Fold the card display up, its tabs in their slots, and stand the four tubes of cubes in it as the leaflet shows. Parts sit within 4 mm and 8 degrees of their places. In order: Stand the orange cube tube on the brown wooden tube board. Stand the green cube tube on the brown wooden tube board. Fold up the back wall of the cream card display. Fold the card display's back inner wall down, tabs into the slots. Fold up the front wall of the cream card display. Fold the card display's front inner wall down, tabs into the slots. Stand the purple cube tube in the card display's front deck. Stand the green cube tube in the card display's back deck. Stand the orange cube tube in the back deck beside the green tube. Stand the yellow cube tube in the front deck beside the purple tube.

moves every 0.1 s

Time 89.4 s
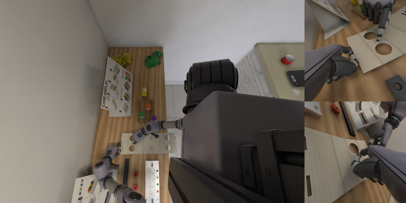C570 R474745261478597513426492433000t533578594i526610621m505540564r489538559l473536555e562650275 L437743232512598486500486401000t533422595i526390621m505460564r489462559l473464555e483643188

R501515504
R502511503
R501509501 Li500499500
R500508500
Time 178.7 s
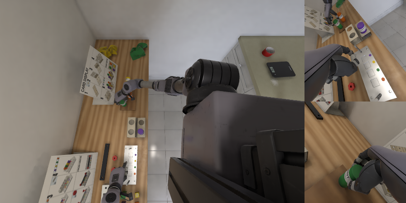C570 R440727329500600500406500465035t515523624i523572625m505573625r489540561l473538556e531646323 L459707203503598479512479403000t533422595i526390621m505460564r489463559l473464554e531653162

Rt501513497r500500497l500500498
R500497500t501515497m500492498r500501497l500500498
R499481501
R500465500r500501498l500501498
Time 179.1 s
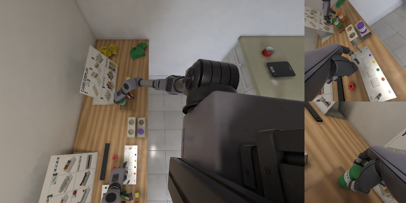C570 R440722329499600500406499465035t515522624i523572625m505573625r488541557l473538554e533646324 L459707203503598479512479403000t533422595i526390621m505460564r489463559l473464554e531653162

R502463494t501516496r500501498l500501498
R506471484500499499500t501518495i499492498m500491497r500501499
R511483470499498499500t502520495i499491498m500489497r500502499l500501499
R515493459499496500500t502521495i499490498l500501499
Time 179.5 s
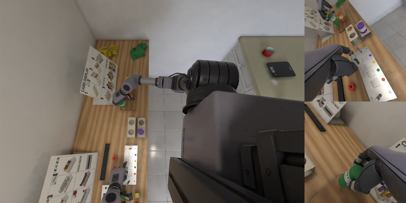C570 R443711319500600500407500463034t515523624i523571625m505573625r488543556l473539552e541645327 L459707204503598479512479403000t533422595i526390621m505460564r489463559l473464554e531653162

R518498452499495500500
R517499453499496500500l500501499
R517499452500496500500
R517500451500496500500
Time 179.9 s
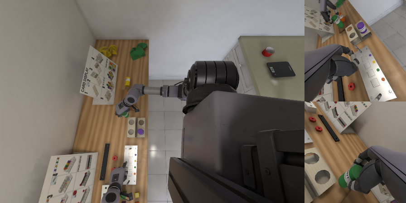C570 R451711298500600501410500457034t515523624i523572625m505573625r488543555l472540551e549649316 L459707203503598479512479403000t533422595i526390621m505460564r489463559l473464554e531653162

R516500451499496500500
R515499452499495499500
R516499452499495499500
R515500455499496500500
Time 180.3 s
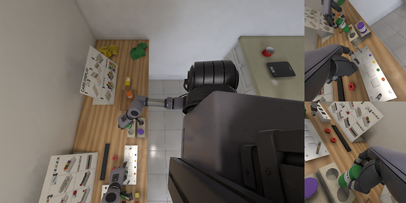C570 R458711277500600500413500452034t515523624i523572625m505573625r488543555l472540551e556652300 L459707203503598479512479403000t533422595i526390621m505460564r489463559l473464554e531653162

R512504468500497500500
R507506481500498500500
R503504491
hold
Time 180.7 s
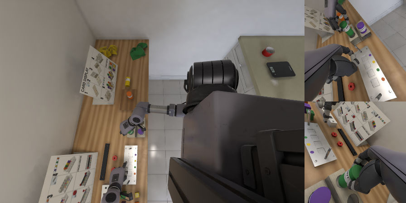C570 R461712269500600500414500449034t515523624i523572625m505573625r488543555l472540551e559652290 L459707203503598479512479403000t533422595i526390621m505460564r489463559l473464554e531653162

R500500500
hold
R500501500
R499505499
R498509497
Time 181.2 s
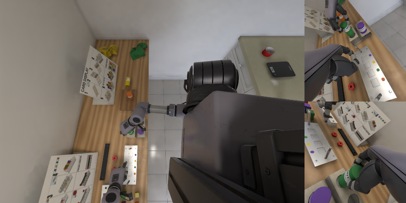C570 R461713269500600500414500449034t515523624i523572625m505573625r488543555l472540551e559652289 L459707203503598479512479403000t533422595i526390621m505460564r489463559l473464554e531653162

R498511497
R500511498
hold
R500502500
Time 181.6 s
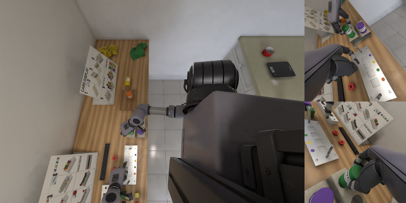C570 R460718268500600500414500449034t515523624i523572625m505573625r488543555l472540551e558652288 L459707203503598479512479403000t533422595i526390621m505460564r489463559l473464554e531653162

hold
R500500500
R500501500
R500508500
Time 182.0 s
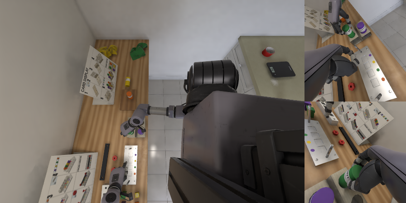C570 R460718268500600500414500449034t515523624i523572625m505573625r488543555l472540551e557652288 L459707203503598479512479403000t533422595i526390621m505460564r489463559l473464554e531653162

R500516500
R501521500
R501522500
R501518500
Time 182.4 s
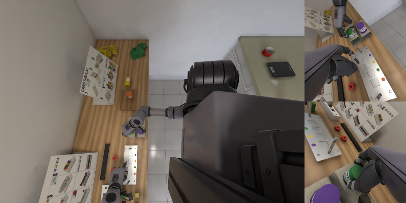C570 R461727268500600500414500449034t515523624i523572625m505573625r488543555l472540551e555653288 L459707203503598479512479403000t533422595i526390621m505460564r489463559l473464554e531653162

R501512499
hold
R500501499
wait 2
Rt502516496i500493498m500491497
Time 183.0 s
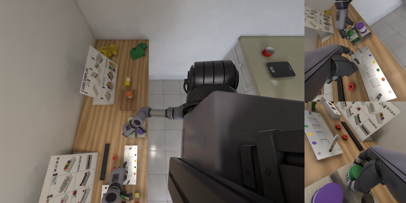C570 R461729268500600500414500449034t515523624i523571625m505573625r488543555l472540551e555653287 L459707203503598479512479403000t533422595i526390621m505460564r489463559l473464554e531653162

Rt501505499i500498499m500497499
Rt500499500i500501500m500501500
hold
Ri500501500m500501500
Rt500500499i500501500m500501500
Rt500498500i500503500m500503500
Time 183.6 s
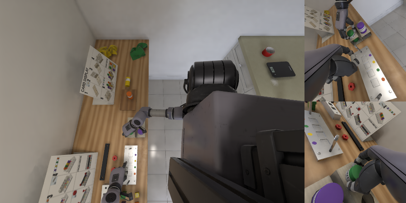C570 R461729268500600500414500449039t515520624i523574625m505575625r488543555l472540551e555653287 L459707203503598479512479403000t533422595i526390621m505460564r489463559l473464554e531653162

Rt500493500i501506500m500506500r500499503l500499502
Rt500490500i501509500m500509500r500499505l500499504
Rt500491500i501508500r500499505l500499504
Rt500495500r500499505l500499505
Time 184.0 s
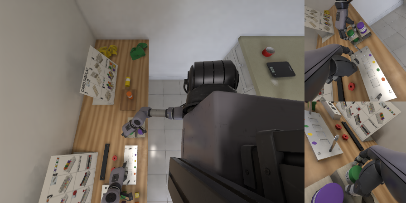C570 R461729268500600500414500449058t515510624i524583625m505584625r488542561l473539555e555653287 L459707203503598479512479403000t533422595i526390621m505460564r489463559l473464554e531653162

Rm500501500r500499505l500499504
Rr500498504l500499504
Rr500499503
hold
hold
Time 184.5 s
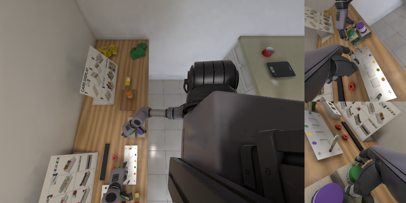C570 R461729268500600500414500449060t515509624i524584625m505584625r489540566l473538559e555653287 L459707203503598479512479403000t533422595i526390621m505460564r489463559l473464554e531653162

R501482500
R501464502
R500463509500501499500
R497472519500502499500t500499500i500502500m500501500
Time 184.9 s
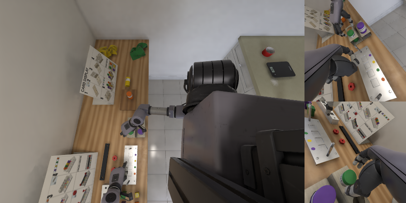C570 R461718270500600500413500450060t515509624i524584625m505584625r489540566l473538560e558652289 L459707203503598479512479403000t533422595i526390621m505460564r489463559l473464554e531653162

R494485535500503500500
R493497546500504500500
R494501552500505500500t500499500m500501500
R496500553500506500500t500499500
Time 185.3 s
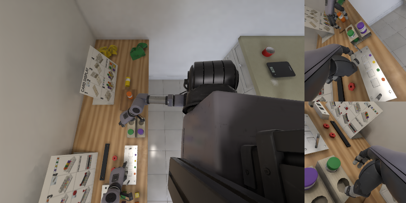C570 R458714288500600500411500455062t515508624i524586625m505585625r489540566l473538560e557650306 L459706203503598480512479403000t533422595i526390621m505460564r489463559l473464554e531653162

R497500553500506500500t500498500i500501500m500502500
R495500554501505500500t500499500m500501500
R493500553501505500500t500498500i500502500m500502500
R492500552500506500500t500499500m500501500
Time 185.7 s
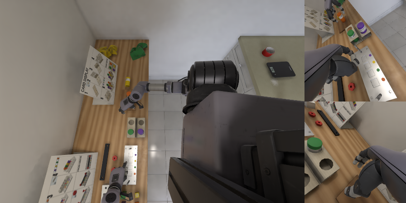C570 R456714311501600500407500463065t515507624i524587625m505587625r489540566l473538560e554645323 L459707203503598480512479403000t533422595i526390621m505460564r489463559l473464554e531653162

R492501551500506500500t500498500i500502500m500502500
R493503550501505500500i500501500m500501500
R493502551501505501500t500497500i500502500m500502500
R493502550501505501500t500499500i500501500m500501500
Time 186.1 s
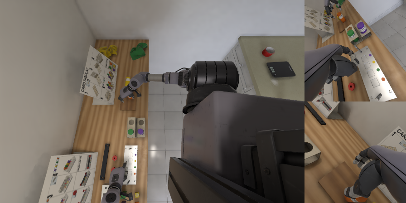C570 R453715334500600499404500471069t515505624i524589625m505589625r489540566l473538560e549640333 L459707203503598479512479403000t533422595i526390621m505460564r489463559l473464554e531653162

R495504538501504500500t500498500i500502500m500502500
R497506524501503500500
R499504511
hold
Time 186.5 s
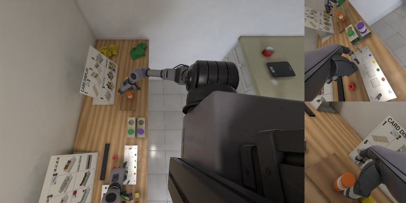C570 R451716346500600500403500475072t515503624i524590625m505590625r489540566l473538560e545639336 L459707203503598479512479403000t533422595i526390621m505460564r489463559l473464554e531653162

hold
R500501500
hold
hold
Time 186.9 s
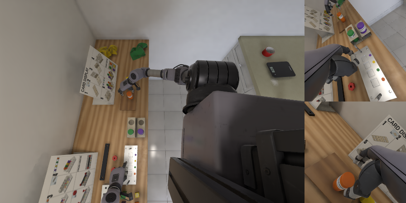C570 R451717346500600500403500475072t515503624i524590625m505590625r489540566l473538560e545639336 L459707203503598479512479403000t533422595i526390621m505460564r489463559l473464554e531653162

R502510500t500502500i500498500m500498500
R504519500t500505500i500497500
R504524499t501512500i499493500m500494499r500500498l500500498
R502523500t500502500i500497500m500498500r500499500l500499500
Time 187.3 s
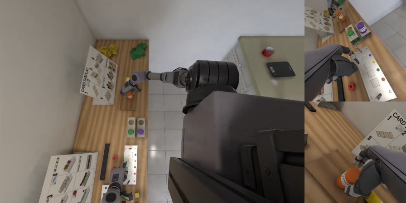C570 R453725346500600500403500475060t515511624i524585625m505586625r489540565l473538559e543641333 L459707203503598479512479403000t533422595i526390621m505460564r489463559l473464554e531653162

R500514500t500503500i500497500m500498500l500500501
Rt500497500i500501500r500500501l500500501
hold
Rt500501500i500498500m500499500
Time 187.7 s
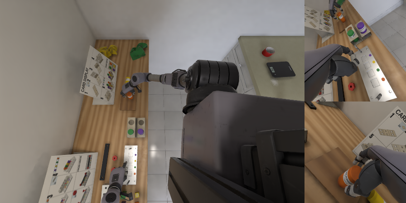C570 R453727346500600500403500475061t515509624i524585625m505586625r489540566l473537560e541642331 L459707203503598479512479403000t533422595i526390621m505460564r489463559l473464554e531653162

Rt500505500i499494500m500495500
Rt500509500i499491500m500492500
Rt500511500i499489500m500490500
Rt500511500i499490500m500489500
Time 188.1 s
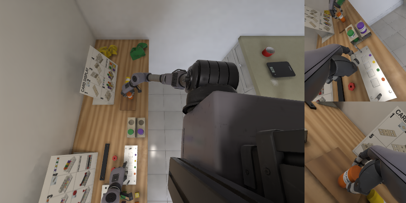C570 R453727346500600500403500475041t515519624i523574625m505576625r489540566l473537560e541642331 L459707203503598479512479403000t533422595i526390621m505460564r489463559l473464554e531653162

Rt500503500i500496500m500495500
Rt500497500i500501500m500496500
Rt500504499i500498500m500499500
Rt501515497i499493499m500495499r500500497l500500498
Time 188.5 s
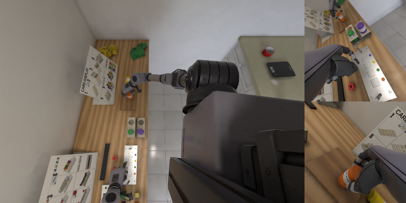C570 R453727346500600500403500475038t515519624i523572625m505572625r489540566l473537559e541642331 L459707203503598479512479403000t533422595i526390621m505460564r489463559l473464554e531653162

Rt502522495i499490498m500493498
Rm500492497r500500497l500500497
Rt502520496i499488498m500490497r500500497
Rl500500498
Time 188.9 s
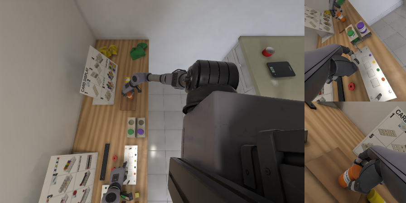C570 R453727346500600500403500475035t515522624i523572626m505572625r489540562l473537556e541642331 L459707203503598479512479403000t533422595i526390621m505460564r489463559l473464554e531653162

Rt502521495i499488497m500490497r500500497l500500498
Rr500501497l500500498
R500498500
R500484500t502521495r500501497l500501498
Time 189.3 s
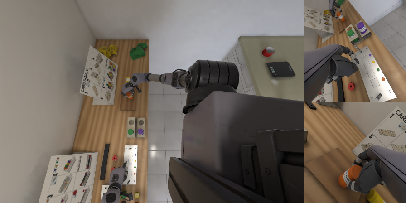C570 R453726346500600500403500475035t515522624i523571625m505572625r488541558l473538554e541642331 L459707203503598479512479403000t533422595i526390621m505460564r489463559l473464554e531653162

R500469500t502522494l500501498
R502464496m500490497r500501498l500501498
R503468488499499500500r500501499
R504479474499497500500r500501499l500501499
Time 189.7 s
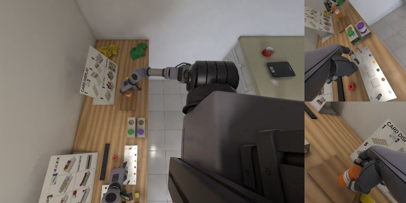C570 R453712342500600500404500474034t515522624i523571625m505572625r488542556l473539552e549637338 L459707203503598480512479403000t533422595i526390621m505460564r489463559l473464554e531653162

R504490463499496500500
R504497456499496500500
R505498453500496500500
R506499450500496500500
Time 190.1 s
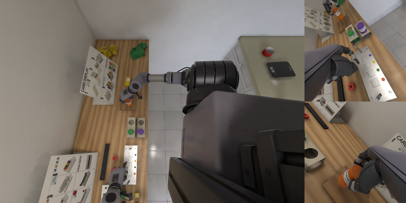C570 R456710323500600501405500468034t515522624i523571625m505572625r488543555l472539551e554640333 L459707203503598479512479403000t533422595i526390621m505460564r489463559l473464554e531653162

R507500449499496499500
R506500450499496499500
R505500450499496500500
R506499450499495500500
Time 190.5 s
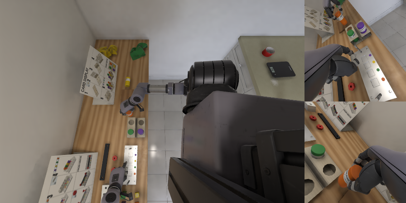C570 R458710301500600500407500462034t515522624i523571625m505572625r488543555l472539551e557646320 L459707203503598479512479403000t533422595i526390621m505460564r489463559l473464554e531653162

R506498453499495500500
R504502467
R502506482
R500505493500499500500
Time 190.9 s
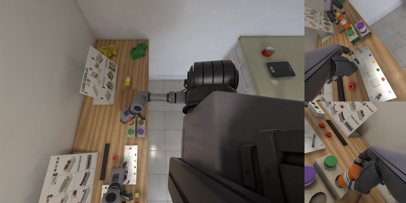C570 R460712288500600500409500459034t515522624i523571625m505572625r488543555l472539551e559649308 L459707203503598479512479403000t533422595i526390621m505460564r489463559l473464554e531653162

hold
R500499500
hold
R500501500
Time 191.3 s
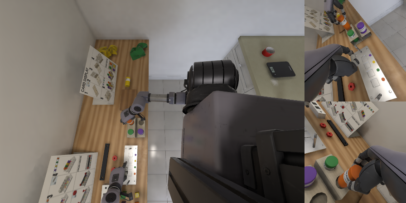C570 R460712288500600500409500458034t515522624i523571625m505572625r488543555l472539551e559650307 L459707203503598479512479403000t533422595i526390621m505460564r489463559l473464554e531653162

R500505500
R501509500500500501500
R501511500
R501511501
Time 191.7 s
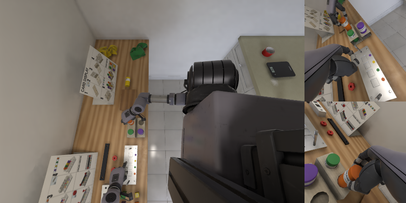C570 R460716288499600500409499458034t515522624i523571625m505572625r488543555l472539551e559650306 L459707203503598479512479403000t533422595i526390621m505460564r489463559l473464554e531653162

hold
R500501500
hold
hold
R501510501
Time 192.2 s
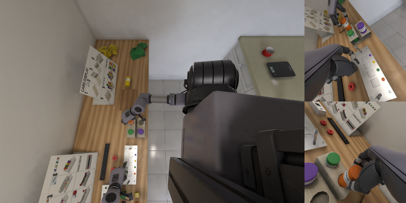C570 R460717288499600500409499458034t515522624i523571625m505572625r488543555l472539551e559650305 L459707203503598479512479403000t533422595i526390621m505460564r489463559l473464554e531653162

R501520501
R500523500
R500522500
R501517500
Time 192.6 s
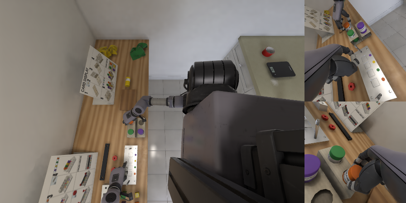C570 R460727288499600500409499458034t515522624i523571625m505572625r488543555l472539551e556651303 L459707203503598479512479403000t533422595i526390621m505460564r489463559l473464554e531653162

R501511500
R500505501
hold
hold
R500500500t501516496i499491498m500492497l500501499
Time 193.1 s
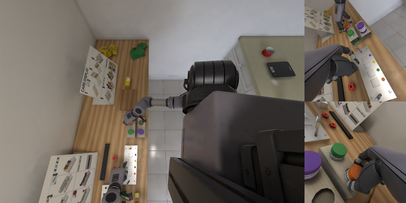C570 R461729288499600500409499458034t515522624i523571625m505572625r488543555l472539551e555651302 L459707203503598479512479403000t533422595i526390621m505460564r489463559l473464554e531653162

Rt500506499i500497499m500497499l500501500
Rt500499500i500501500m500501500l500499500
Rl500499501
Ri500501500m500501500
Rt500499500i500501500m500501500
Rt500498500i500503500m500503500
Rt500493500i501506500m500506500r500499503l500499502
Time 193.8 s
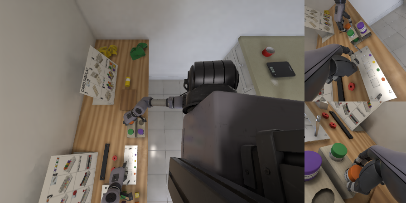C570 R461729288499600500409499458041t515519624i523574625m505575625r488543555l472539552e555651302 L459707203503598479512479403000t533422595i526390621m505460564r489463559l473464554e531653162

Rt500491500i501509500m500509500r500499505l500499504
Rt500492500i501508500m500508500r500499505l500499505
Rr500499506l500499505
Rr500499505
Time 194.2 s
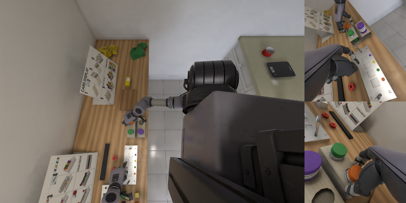C570 R461729288499600500409499458059t515510624i524584625m505584625r489541562l473538557e555651302 L459707203503598479512479403000t533422595i526390621m505460564r489463559l473464554e531653162

Rr500499504l500500502
hold
hold
R500483500t500499500i500502500m500501500r500500501 L489491508504497503500
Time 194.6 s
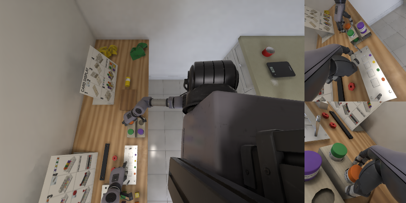C570 R461729288499600500409499458060t515509624i524584625m505584625r489540565l473538559e555651302 L459706204503598480513480403000t533422595i526390621m505460564r489463559l473464554e531653162

R500465500 L478481516508494505500
R501458503i500501500m500501500 L472477521510493506500
R504464507499501500500t500499500i500501500m500501500 L472478521510493506500
R510475521495505500500m500501500 L473476520510493506500
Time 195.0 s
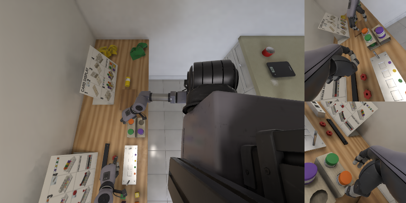C570 R462712291498600499408498460063t515508624i524586625m505586625r489540566l473538559e561649308 L446696213495600495524496403000t533422595i526390621m505460564r489463559l473464554e526653164

R514490535490510499500t500498500i500501500m500502500 L477476517509494505500
R517500544487513499500 L487486510505497503500
R520504549487514499500i500501500 L495495504
R520506551487514499500
